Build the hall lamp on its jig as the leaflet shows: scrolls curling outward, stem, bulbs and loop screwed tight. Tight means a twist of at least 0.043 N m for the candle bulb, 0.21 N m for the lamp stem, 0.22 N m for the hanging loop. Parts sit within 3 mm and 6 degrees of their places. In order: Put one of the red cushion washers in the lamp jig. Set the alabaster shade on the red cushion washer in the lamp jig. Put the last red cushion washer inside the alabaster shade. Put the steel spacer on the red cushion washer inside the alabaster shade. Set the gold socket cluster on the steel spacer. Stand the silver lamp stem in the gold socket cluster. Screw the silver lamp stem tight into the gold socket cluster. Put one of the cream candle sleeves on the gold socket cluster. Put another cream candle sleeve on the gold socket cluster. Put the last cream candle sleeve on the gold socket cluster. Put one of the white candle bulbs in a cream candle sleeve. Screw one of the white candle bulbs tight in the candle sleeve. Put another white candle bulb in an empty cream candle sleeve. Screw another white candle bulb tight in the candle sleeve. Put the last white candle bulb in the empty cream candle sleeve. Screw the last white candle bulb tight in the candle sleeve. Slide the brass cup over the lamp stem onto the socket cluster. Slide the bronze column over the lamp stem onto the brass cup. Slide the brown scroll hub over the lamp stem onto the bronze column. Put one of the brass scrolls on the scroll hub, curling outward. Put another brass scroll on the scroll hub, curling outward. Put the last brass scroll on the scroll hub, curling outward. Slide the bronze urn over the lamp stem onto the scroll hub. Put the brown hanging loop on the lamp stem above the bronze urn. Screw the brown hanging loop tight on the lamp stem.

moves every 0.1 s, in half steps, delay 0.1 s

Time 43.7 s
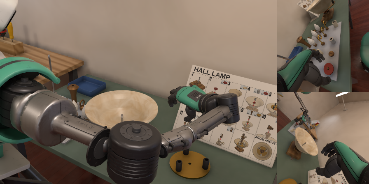C528 R534625454490582557437450560050t515514625i521579625m504579625r487580621l473581610e499588356 L365680546500600501400500494060t515491625i523416625m506416625r490459566l479461559e291617482

L502532499
L499518498
L499506498
hold
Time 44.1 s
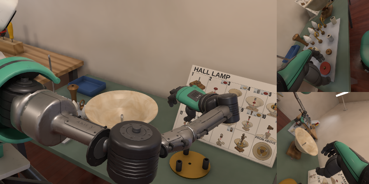C528 R534625454490582557437450560050t515514625i521579625m505579625r487580621l473581610e499588356 L365687546500600500400500494060t515491625i523416625m506416625r490459566l479461559e292619483

hold
hold
Le511522488
Le522544477
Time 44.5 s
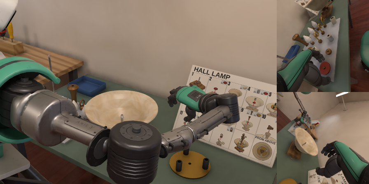C528 R534625454490582557437450560050t515514625i521579625m504579625r487580621l473581610e499588356 L365687546500600501400500494060t515491625i523416625m506416625r490459566l479461559e292619483

Le530554470
Le534554472
Le525536483
hold
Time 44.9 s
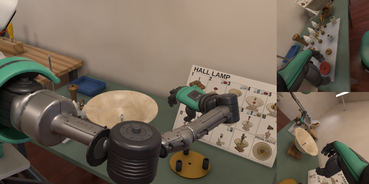C528 R534625454490582557437450560050t515514625i521579625m505579625r487580621l473581610e499588356 L365687546500600500400500494060t515491625i523416625m506416625r490459566l479461559e298629477

hold
Lt500498500i500502500m500502500
Lt500494500i500505500m500505500
Lm500505500
Li500505500m500505500
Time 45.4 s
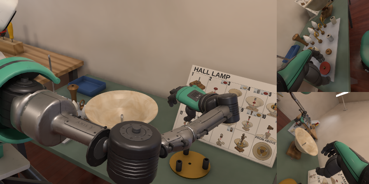C528 R534625454490582557437450560050t515514625i521579625m505579625r487580621l473581610e499588356 L365687546500600501400500494056t515489625i523418625m506418625r490459566l479461559e299631476

Lt500496500i500505500m500505500
Lt500496500i500505500m500505500
Lt500496500i500505500m500505500
Lt500496500i501500500m500505500
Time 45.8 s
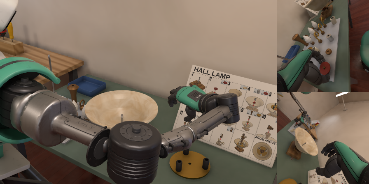C528 R534625454490582557437450560050t515514625i521579625m505579625r487580621l473581610e499588356 L365687546500600501400500494044t515483625i523424625m506424625r490459566l479461559e299631476

Lt500500499i500501500m500501500
L500500503t500495499i500503500m500502499
L500498503t501489498i499506499m500505498r500500497l500499498
L501498502t501485498i499507499m500507498l501500497
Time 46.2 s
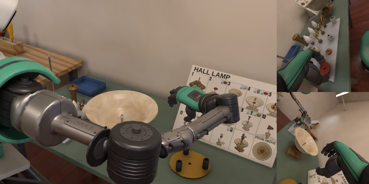C528 R534625454490582557437450560050t515514625i521579625m505579625r487580621l473581610e499588356 L365687546500600501400500494041t515482624i524425626m506426625r490459566l479461559e299631476

Lr500500497l501500497
L503484500t500486498i499508499m500508498r500500497l501500497
L507464499
L527444496t500486497r500500497l500500498
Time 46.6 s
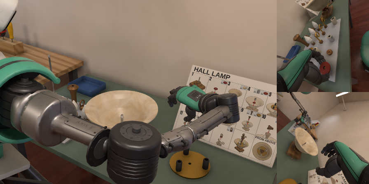C528 R534625454490582557437450560050t515514625i521579625m505579625r487580621l473581610e499588356 L366684547500600501400500494039t515481624i524426626m506427625r490459561l479461556e299631477

L552430491r500499497l500500498
L578430485
L599438482r500499497l500499498
L608446477
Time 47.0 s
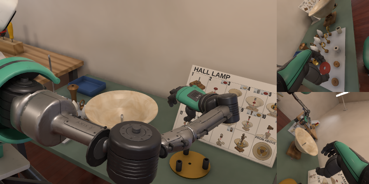C528 R534625454490582557437450560050t515514625i521579625m505579625r487580621l473581610e499588356 L379671544500600501400500494039t515481624i524426626m506427625r490459558l479461553e299630482

L609448473499500498500
L608450469r500499499l500499499
L607450467
L605454464e554496585
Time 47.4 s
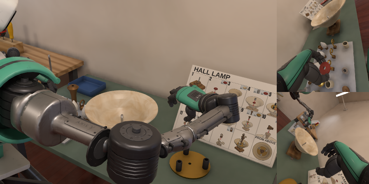C528 R534625454490582557437450560050t515514625i521579625m504579625r487580621l473581610e499588356 L402660538499600500400499494039t515481624i524427626m506427625r490458557l478460552e304629499

L605458461e570506577
L610462457e591520568
L611462456e612532556
L612464458
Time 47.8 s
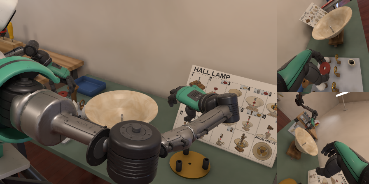C528 R534625454490582557437450560050t515514625i521579625m504579625r487580621l473581610e499588356 L425651530499600500400499494039t515481624i524427626m506427625r490458556l478459551e319629516

L611468462
L605474461
L600482458
L603486452
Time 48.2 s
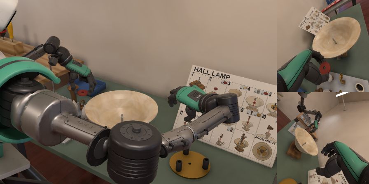C528 R534625454490582557437450560050t515514625i521579625m504579625r487580621l473581610e499588356 L447645521499600500400499494039t515481624i524427626m506427625r490458556l478459551e346636524

L608490449
L611500446
L611512443
L600528445
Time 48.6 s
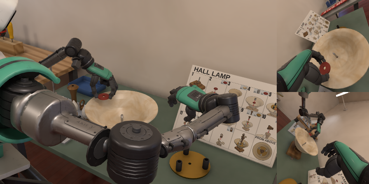C528 R534625454490582557437450560050t515514625i521579625m505579625r487580621l473581610e499588356 L470644511499600500400499494039t515481624i524427626m506427625r490458556l478459551e370637522

L583542453
L554546469
L523542484
L505530493
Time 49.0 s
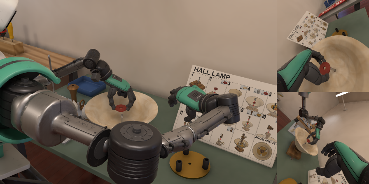C528 R535626454490582557437450560050t515514625i521579625m504579625r487580621l473581610e499588356 L486652502499600500400499494039t515481624i524427626m506427625r490458556l478459551e385637516

hold
hold
hold
L500502500499500498500
L500506497496500498500
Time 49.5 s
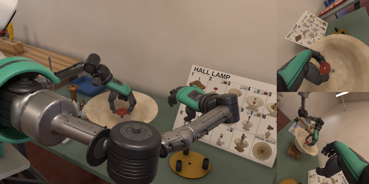C528 R534625454490582557437450560050t515514625i521579625m505579625r487580621l473581610e499588356 L486655502500600500400500494039t515481624i524427626m506427625r490458556l478459551e384638514

L501508494
L501508494497500500500
hold
L499502498
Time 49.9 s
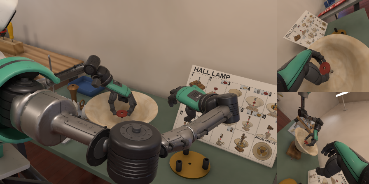C528 R534625454490582557437450560050t515514625i521579625m505579625r487580621l473581610e499588356 L486657501501600498400501494039t515481624i524427626m506427625r490458556l478459551e383639514

L500502500
L500502500
L499502498
L499504498
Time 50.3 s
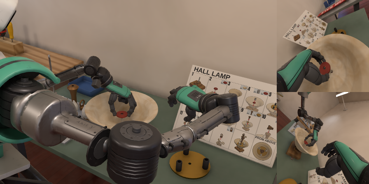C528 R534625454490582557437450560050t515514625i521579625m505579625r487580621l473581610e499588356 L486657501501600498400501494039t515481624i524427626m506427625r490458556l478459551e383639514

L499508498
hold
L500496500
hold
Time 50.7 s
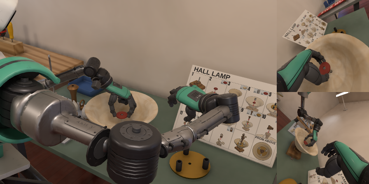C528 R534625454490582557437450560050t515514625i521579625m505579625r487580621l473581610e499588356 L486658501501600498400501494039t514481624i524427626m506427625r490458556l478459551e383639513

L500496500
hold
Lt502486497r499499499l500499499
hold
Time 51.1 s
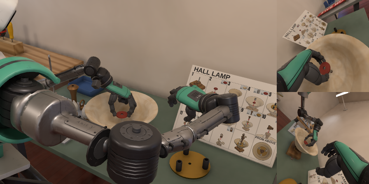C528 R534625454490582557437450560050t515514625i521579625m505579625r487580621l473581610e499588356 L486658501501600498400501494039t514481624i524427626m506427625r490458556l478459551e383639513

L498498501
L497494500
L497490500
hold
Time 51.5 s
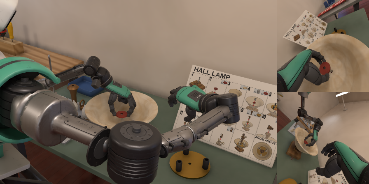C528 R534625454490582557437450560050t515514625i521579625m505579625r487580621l473581610e499588356 L486657501501600498400501494039t515481624i524427626m506427625r490457556l478458550e383639514

hold
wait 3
L501498502
L503498500499500498500
L503500500
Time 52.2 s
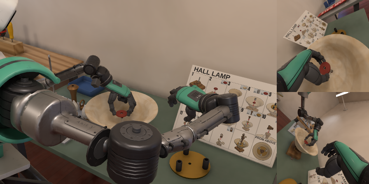C528 R534625454490582557437450560050t515514625i521579625m505579625r487580621l473581610e499588356 L486657501501600498400501494039t515481624i524427626m506427625r490457556l478458550e383639514

L501504502
hold
L498504501
L498504501
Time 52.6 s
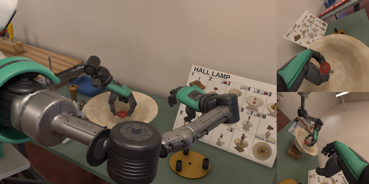C528 R534625454490582557437450560050t515514625i521579625m505579625r487580621l473581610e499588356 L486657501502600497400501494039t515481624i524427626m506427625r490457556l478458550e383639514

L500504500
L500506500
L500508500
hold
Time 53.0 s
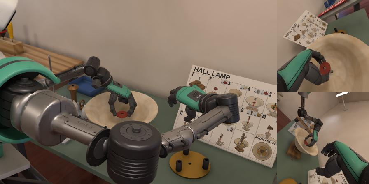C528 R534625454490582557437450560050t515514625i521579625m505579625r487580621l473581610e499588356 L486658501502600497400501494039t515481624i524427626m506427625r490457556l478458550e382639513

hold
L500500500502500499500
hold
hold
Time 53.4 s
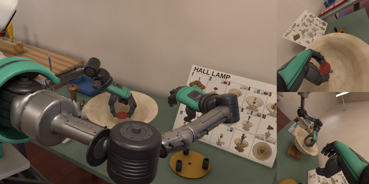C528 R534625454490582557437450560050t515514625i521579625m505579625r487580621l473581610e499588356 L486659501502600497400502494039t516481624i524427626m506427625r490457556l478458550e382640513

L500508500
L500520500
L499536498
L499546498
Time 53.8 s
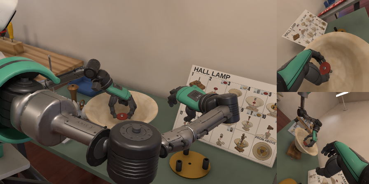C528 R534625454490582557437450560050t515514625i521579625m505579625r487580621l473581610e499588356 L486661501502600498400502494039t516481624i524427626m506427625r490457556l478458550e382640513

L500544500
L500534500t500485498m500506499
L500520500
L499508498
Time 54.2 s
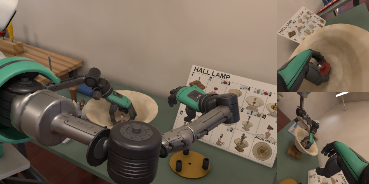C528 R534625454490582557437450560050t515514625i521579625m505579625r487580621l473581610e499588356 L486670501502600498400502494039t516481624i524427626m506427625r490457556l478458550e379642511

hold
L500500500
Lt500487497i500507498
L500498500t500494499i500503499m500503499
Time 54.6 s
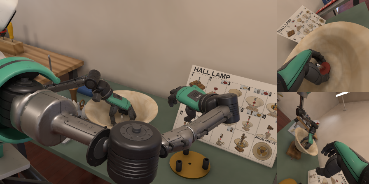C528 R534625454490582557437450560050t515514625i521579625m505579625r487580621l473581610e499588356 L486671501502600498400502494039t515481624i524427626m506427626r490457556l478458550e379643511

L500496500t500501500i500499500m500499500
hold
L500496500t500501500i499498500m500498500
L500484500t500502500i500498500m500498500
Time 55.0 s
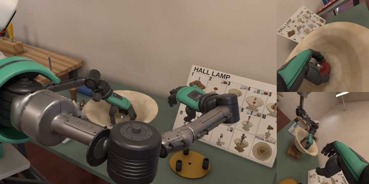C528 R534625454490582557437450560050t515514625i521579625m505579625r487580621l473581610e499588356 L486671501502600498400502494042t515483624i524426626m506426626r490457556l478458550e379643511

L500466500t500504500i500496500m500496500
L491446502t500508500i500492500m500492500r500502504l501502504
L482428507t500505500r500501504l500501503
L458420518500502500500i500496500r500502507l501502506
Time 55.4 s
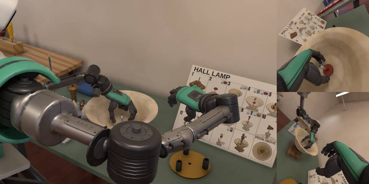C528 R534625454490582557437450560050t515514625i521579625m504579625r487580621l473581610e499588356 L486664501502600498400502494050t515487624i524421626m506421626r490457556l478459551e380641512

L431424533500506503500r500500504l500501503
L407436542500508503500r500500504l500500502
L393450543501508502500r500500502l500500502
L386468544501510502500r500500502
